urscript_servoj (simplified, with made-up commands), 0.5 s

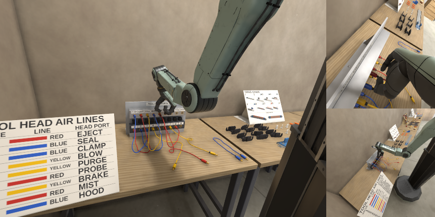R joints 39 18 86 -18 -100 100, 476 -376 164, 35 13 -93, -70 -62 -35, 11, tips 22 35 129, 23 77 130, 8 52 86, -13 48 76. Torso joints 831. Base. Camera 103 386 491, 41 -85 -32, -89 -45 6
servoj([0.6763, 0.3133, 1.5052, -0.3153, -1.7509, 1.7409])
rq_move(232)
set_thumb([0.022, 0.035, 0.129])
set_index([0.023, 0.077, 0.130])
set_middle([0.008, 0.052, 0.086])
set_ring([-0.013, 0.048, 0.076])
set_torso([0.831])
set_base([0.000, 0.000, 0.0000])

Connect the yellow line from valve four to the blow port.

servoj([0.6482, 0.1520, 1.8086, -0.3318, -1.8513, 1.6990])
rq_move(235)
set_thumb([0.023, 0.037, 0.129])
set_index([0.023, 0.076, 0.130])
set_middle([0.007, 0.053, 0.090])
set_ring([-0.013, 0.048, 0.080])
set_base([0.000, 0.000, 0.0003])
